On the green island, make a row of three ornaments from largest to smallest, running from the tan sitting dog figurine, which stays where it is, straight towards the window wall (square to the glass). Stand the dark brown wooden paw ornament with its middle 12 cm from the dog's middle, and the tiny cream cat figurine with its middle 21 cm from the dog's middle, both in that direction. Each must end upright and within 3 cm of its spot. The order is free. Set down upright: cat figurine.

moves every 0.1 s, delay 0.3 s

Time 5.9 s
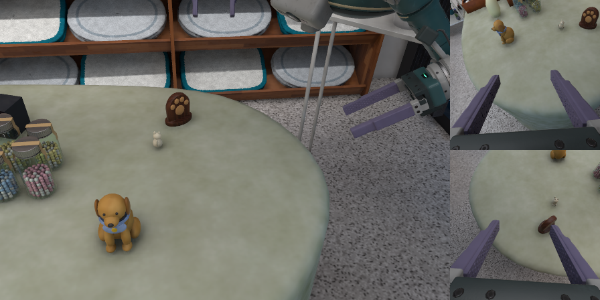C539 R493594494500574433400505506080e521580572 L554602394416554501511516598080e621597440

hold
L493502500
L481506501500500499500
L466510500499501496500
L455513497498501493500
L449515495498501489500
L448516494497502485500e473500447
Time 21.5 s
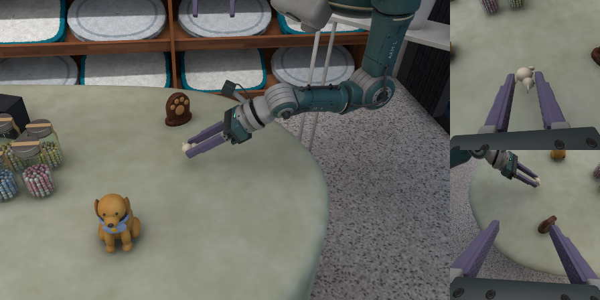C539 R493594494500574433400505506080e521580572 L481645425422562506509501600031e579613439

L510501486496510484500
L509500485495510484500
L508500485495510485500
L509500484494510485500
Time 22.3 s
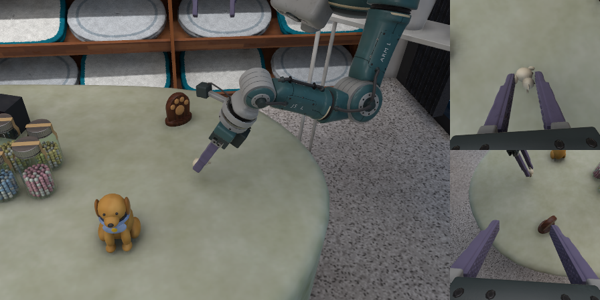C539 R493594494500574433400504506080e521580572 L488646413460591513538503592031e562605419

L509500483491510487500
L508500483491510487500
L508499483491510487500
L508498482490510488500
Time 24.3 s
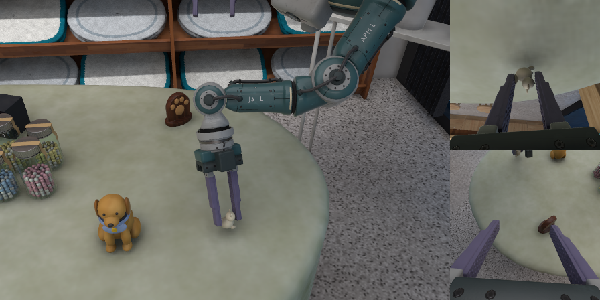C539 R493594494500574433400505506080e521579572 L502652378515587453590507543030e548592411

hold
hold
L500502500500500501518
hold
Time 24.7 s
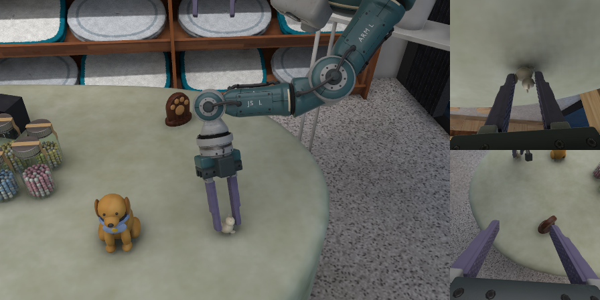C539 R493594494500574433400505506080e521579572 L502654378516587453590507543030e547592412

hold
L500501500500500500500
hold
hold
hold
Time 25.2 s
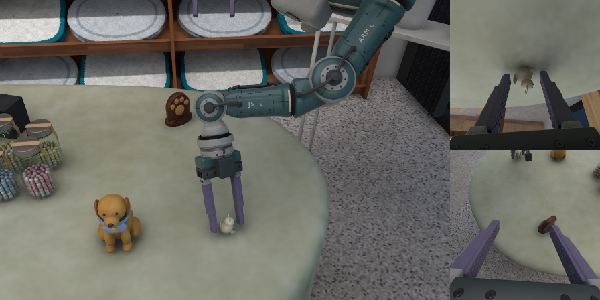C539 R493594494500574433400505506080e521580572 L502655378515587453590507543048e547592412

hold
L499489503
L497478508500500500532
L494471518501499501500
L491470529503498501500
L487476542508497503500e489496506
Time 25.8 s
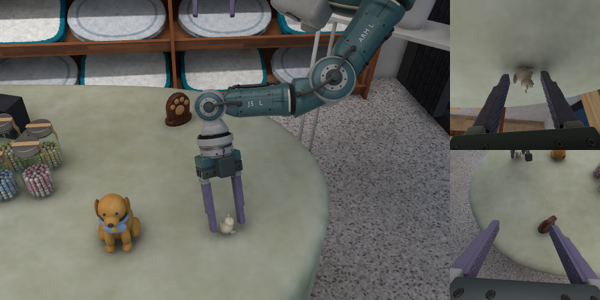C539 R493594494500574433400505506080e521579572 L502652379515587453590507543048e548592411

L484484550513496505500
L484490550515496507500
L485493547517496508500
L486495544517496508500
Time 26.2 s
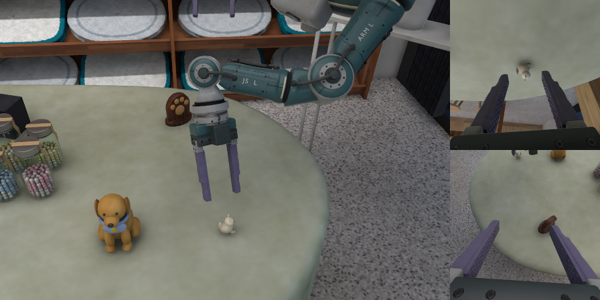C539 R493594494500574433400505506080e521579572 L498641392513591460588507546061e544591413

L485495544517496509500
L485495544517497509500
L485495543517497509500
L485495544517497510500
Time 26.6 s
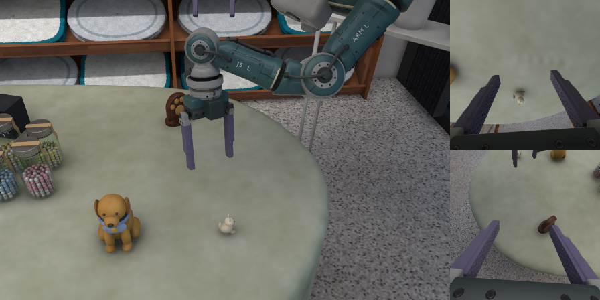C539 R493594494500574433400505506080e521579572 L491638412504599483585506553080e543593418

L485494544517497510500e503509511
L485495543516497510500
L484494543516497511500
L484495544516497511500
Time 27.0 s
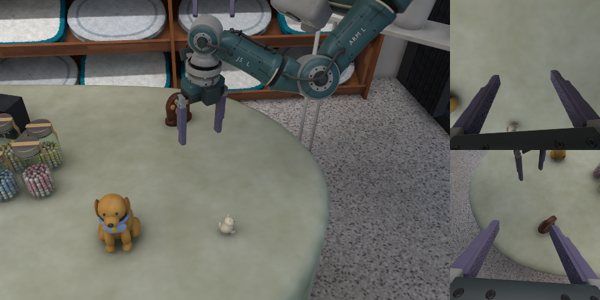C539 R493594494500574433400505506080e521580572 L485635431490599508582504557080e543596423

L484495546516497510500
L483496549514497509500
L482498550511497508500
L485502542507498506500
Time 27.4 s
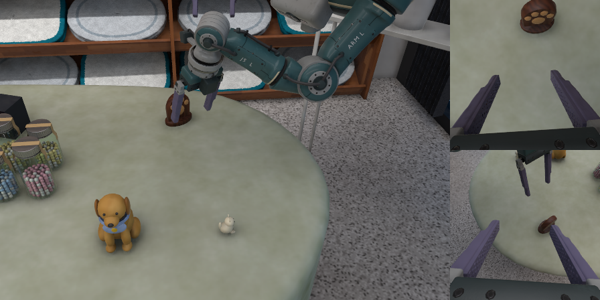C539 R493594494500574433400505505080e520580572 L479633450475592530579502562080e545601431

L490506529504499503500
L495505514
L498502505
hold
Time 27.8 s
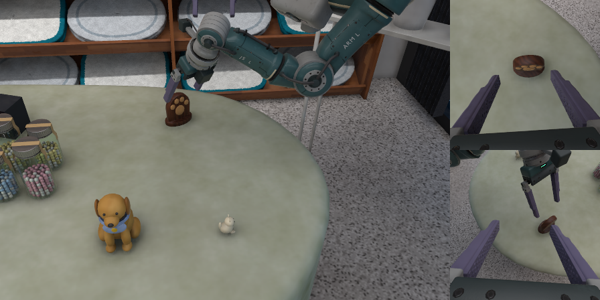C539 R493594494500574433400505506080e520580572 L472633468465584541577500564080e545602440

hold
L498508501500502500500
L496517503500504500500
L495523505500504500500
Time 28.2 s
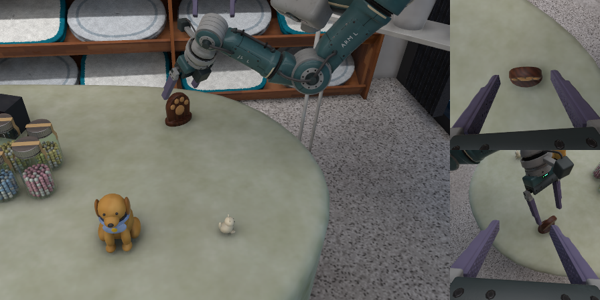C539 R493594494500574433400505506080e521580572 L471634471465584542576500565080e545602441

L495525506
L495523505
L496519504
L497514503
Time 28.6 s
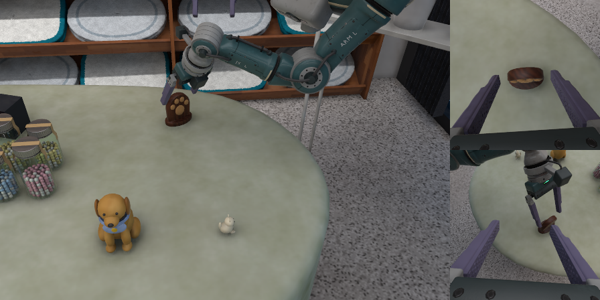C539 R493594494500574433400505506080e521580572 L470641472467584543579500561080e544602442

L498511502
L499506501
hold
hold
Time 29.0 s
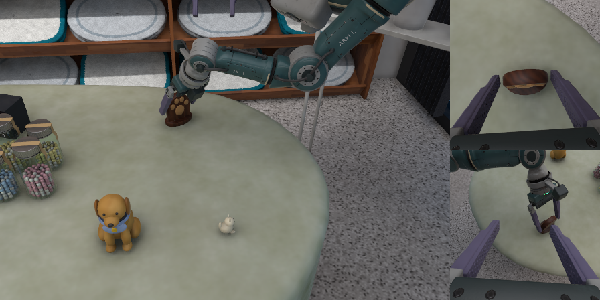C539 R493594494500574433400505506080e521580572 L468649474467584543579500561080e543601443

L500500500500500500476
hold
hold
hold
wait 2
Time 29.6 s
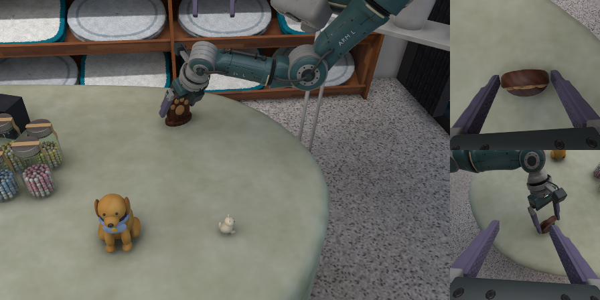C539 R493594494500574433400505506080e521580572 L468650474467584543579500561080e543601443

hold
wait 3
L501492494
L501484487500499500500
L502481474500496500500e505502483
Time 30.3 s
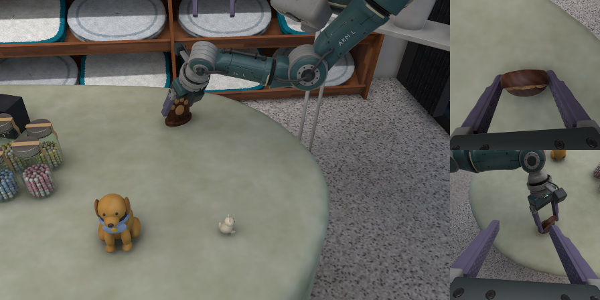C539 R493594494500574433400505506080e521580572 L468650474467584543579500561066e543601443

L504482464500493500500
L504487463500492500500
L503493472500492500500
L501497485
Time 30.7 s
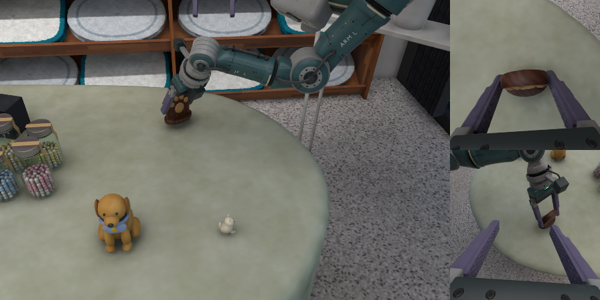C539 R493594494500574433400505505080e521580572 L469644467465584542577500564066e545602437

hold
hold
hold
L501498489500496500500
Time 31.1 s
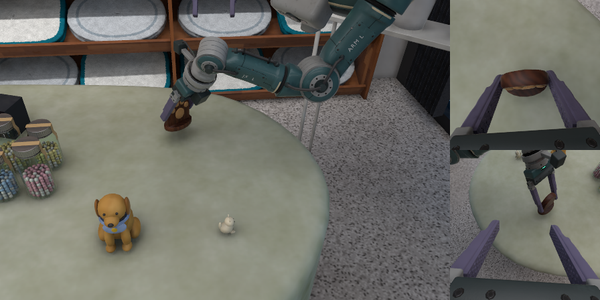C539 R493594494500574433400505506080e521580572 L470641457461584539571500571066e547603434

L502496476500492500500
L504496461500488500500
L505495452500486499500
L505496446500484499500
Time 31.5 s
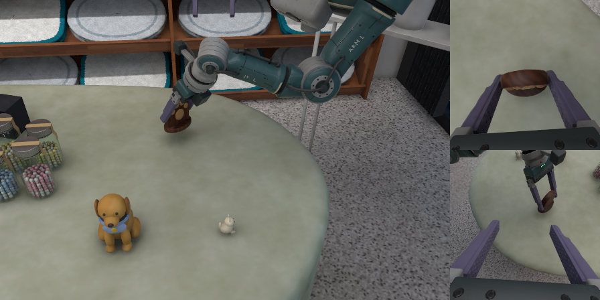C539 R493594494500574433400505505080e520580572 L470640452459584536567500574066e549604433

L505498445500483500500
L506500445499483500500
L506501444499483500500
L505502444500483500500e508496483
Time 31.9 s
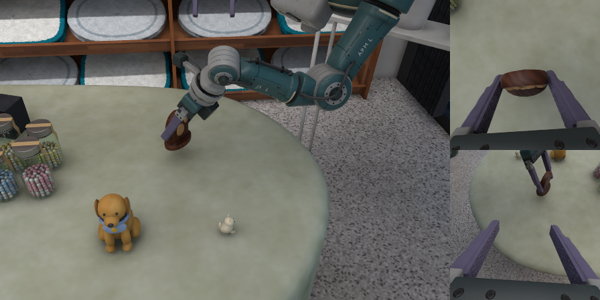C539 R493594494500574433400505506080e521580572 L472639430452584527549499587066e553604426

L506503445500483500500e507495483
L506505445499483500500
L506507445499484500500
L506509448499485500500
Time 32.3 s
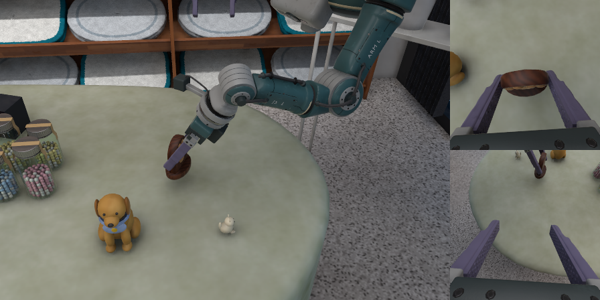C539 R493594494500574433400505506080e521580572 L474639407447584515526499597066e556603419

L506511453499487500500
L505512463499491500500
L503512474500495500500
L501511483
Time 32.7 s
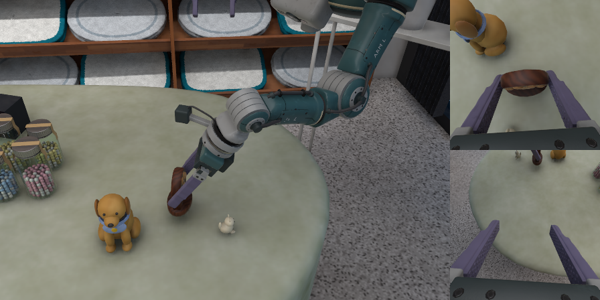C539 R493594494500574433400505506080e521580572 L477643385445584503505500600066e556600414

L501511489499499500500
L501509494
L501507498
L500504499
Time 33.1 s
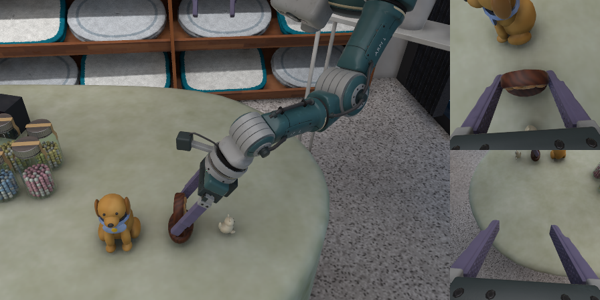C539 R493594494500574433400505506080e521580572 L478648377445584500500500600066e554597411

hold
hold
L500501500500500500514
hold
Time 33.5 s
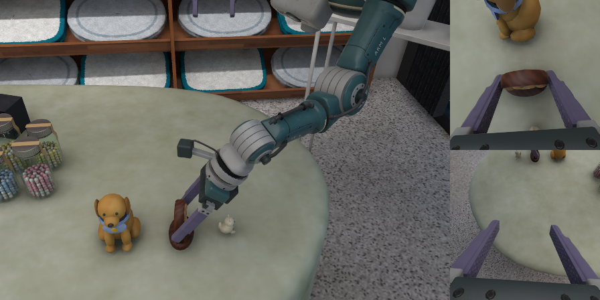C539 R493594494500574433400505506080e521580572 L478650376445584500500500600066e554596411

hold
hold
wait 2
L500498500
L502491500
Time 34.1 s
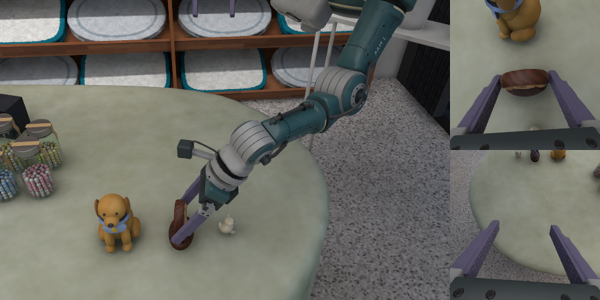C539 R493594494500574433400505506080e521580572 L478650376445584500500500600080e554596411

L505482500
L509472500
L511464500
L512459500
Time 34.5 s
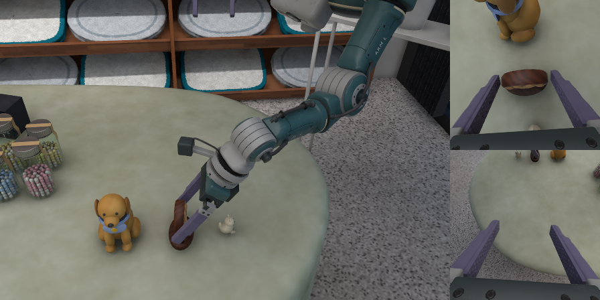C539 R493594494500574433400505506080e521580572 L479646376445584500500500600080e555597411

L512459500e507494489
L510466500
L507476500
L503488501
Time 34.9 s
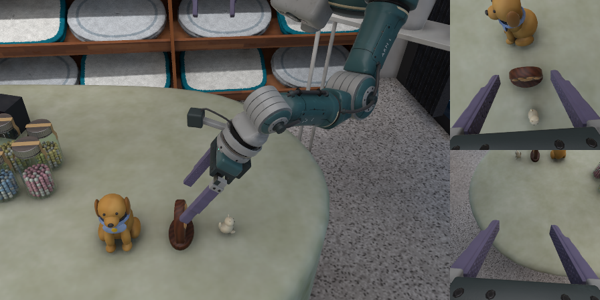C539 R493594494500574433400505505080e521580572 L484630376445584500499500600080e559597408

L501496500
hold
hold
hold
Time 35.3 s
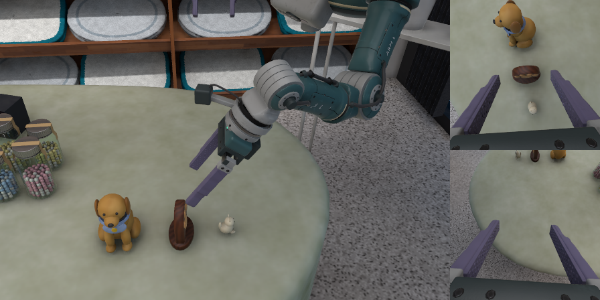C539 R493594494500574433400505506080e521579572 L486624376445584500500500600080e559596407

hold
hold
hold
hold
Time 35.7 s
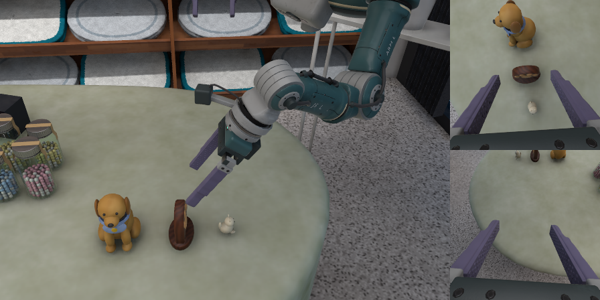C539 R493594494500574433400505506080e521579572 L486624376445584500500500600080e559596407

hold
hold
hold
hold
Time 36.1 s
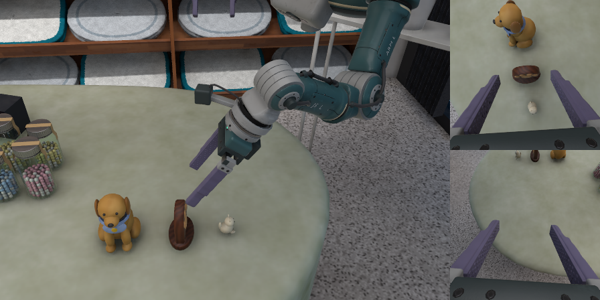C539 R493594494500574433400505506080e521579572 L486624376445584500500500600080e559596407

done
